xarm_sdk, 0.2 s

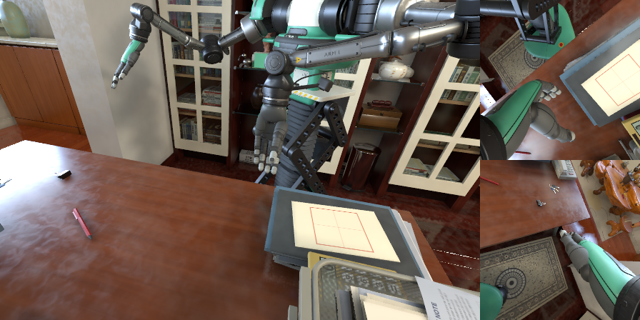R 514 -306 257, -34 5 -94, 92 -17 -34, 30, tips 55 104 75, 27 144 96, 5 153 102, -18 145 97, -40 121 88. L 348 289 174, 50 53 -69, 46 51 72, 87, tips 14 4 124, 21 -98 126, 4 -98 126, -13 -98 122, -28 -98 106. Camera 658 632 446, -46 -73 -51, -86 51 5
right.set_servo_cartesian([513.9, -306.2, 257.3, -160.0, 0.6, 79.8])
right.set_gripper_position(263)
right.move_thumb(55.3, 103.7, 74.5)
right.move_index(26.9, 143.6, 96.5)
right.move_middle(4.8, 153.1, 102.0)
right.move_ring(-17.5, 144.6, 97.0)
right.move_little(-39.7, 120.9, 87.9)
left.set_servo_cartesian([348.5, 288.8, 173.5, 133.6, 0.5, 137.1])
left.set_gripper_position(767)
left.move_thumb(14.5, 3.9, 124.3)
left.move_index(21.1, -97.8, 125.6)
left.move_middle(3.9, -97.6, 125.5)
left.move_ring(-12.8, -98.2, 122.0)
left.move_little(-28.0, -97.9, 105.7)

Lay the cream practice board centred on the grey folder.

right.set_servo_cartesian([513.4, -306.2, 256.9, -160.0, 0.6, 79.8])
right.set_gripper_position(264)
right.move_thumb(55.3, 103.6, 74.5)
right.move_index(26.9, 143.1, 96.9)
right.move_middle(4.8, 152.6, 102.5)
right.move_ring(-17.5, 145.0, 97.2)
right.move_little(-39.7, 119.9, 87.9)
left.set_servo_cartesian([381.4, 255.7, 183.7, 132.5, 0.6, 134.3])
left.set_gripper_position(812)
left.move_thumb(15.0, 6.9, 124.3)
left.move_index(21.1, -100.1, 125.6)
left.move_middle(4.0, -100.9, 125.4)
left.move_ring(-12.8, -101.1, 122.0)
left.move_little(-27.9, -100.2, 104.1)
